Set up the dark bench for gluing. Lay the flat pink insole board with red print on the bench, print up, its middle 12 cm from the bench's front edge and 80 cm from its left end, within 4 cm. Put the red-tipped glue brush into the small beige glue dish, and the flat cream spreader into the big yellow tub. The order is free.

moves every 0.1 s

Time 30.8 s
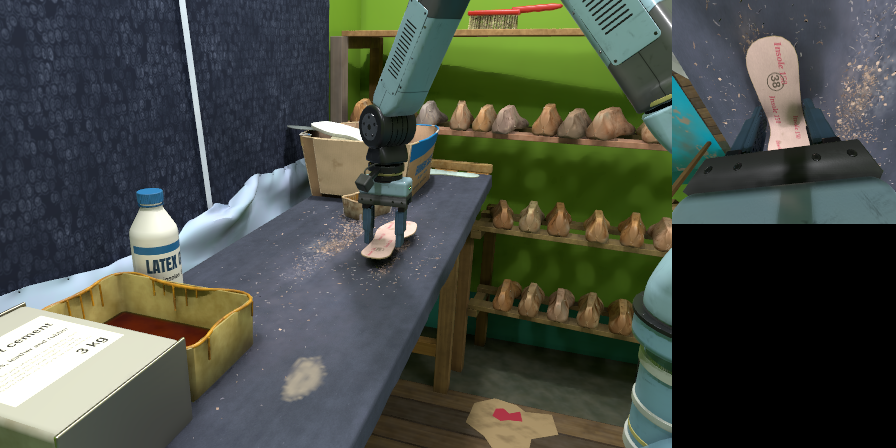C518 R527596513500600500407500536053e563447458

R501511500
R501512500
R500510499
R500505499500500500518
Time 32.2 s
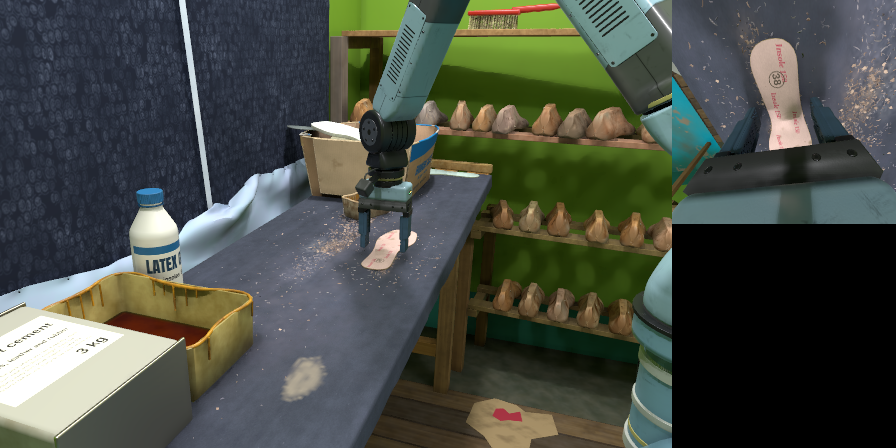C518 R527596513500600500407500536074e562448459

R501456500
R501450500
R500451500
R500460500
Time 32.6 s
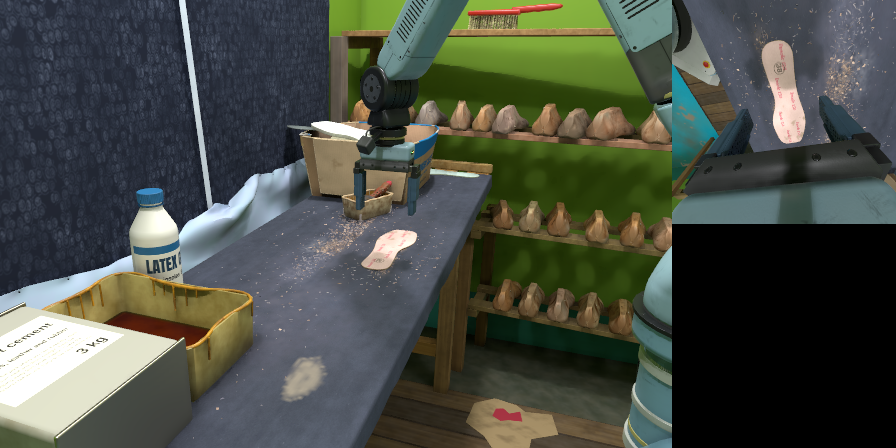C518 R527579513500600500407500536094e572439450

R500472500
R500486500
R500494499
hold
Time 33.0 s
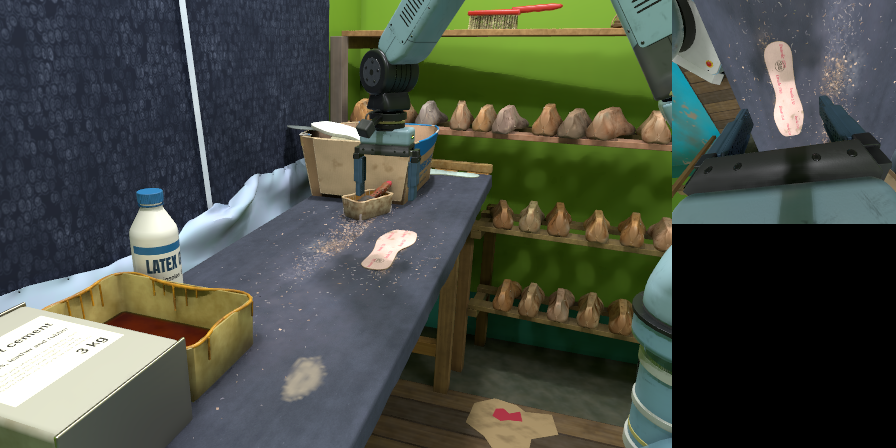C518 R527571513500600500407500536094e575437447

hold
hold
hold
hold
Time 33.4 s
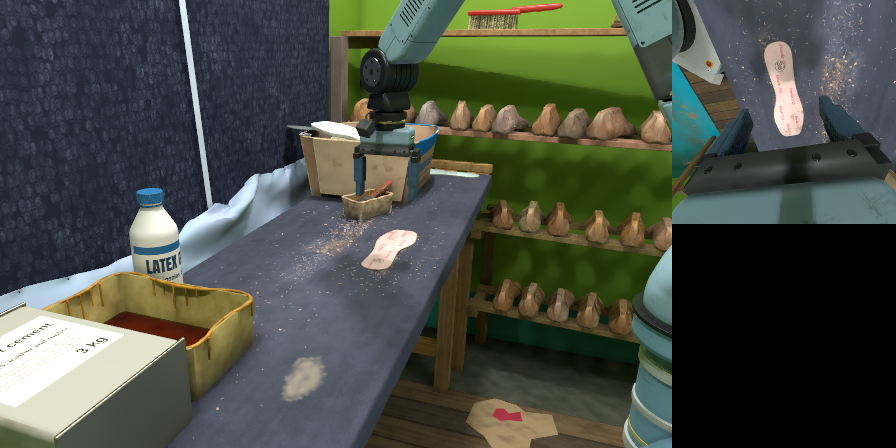C518 R527571513500600500407500536094e575437447

hold
hold
hold
hold
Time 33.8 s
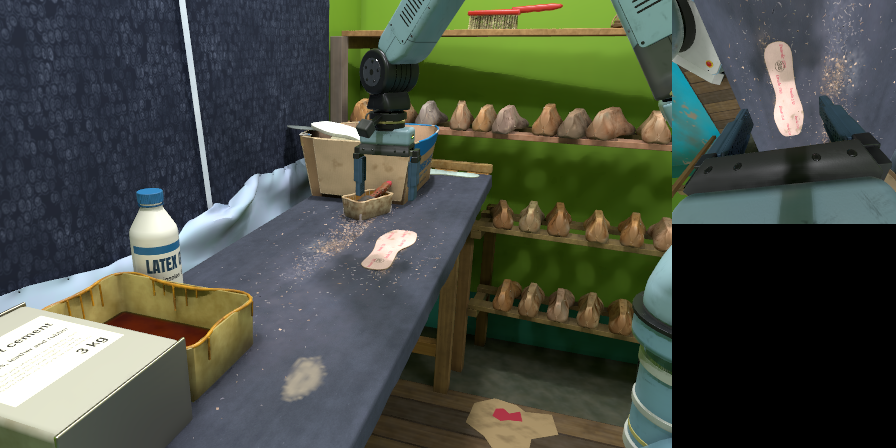C518 R527571513500600500407500536094e575437447

done
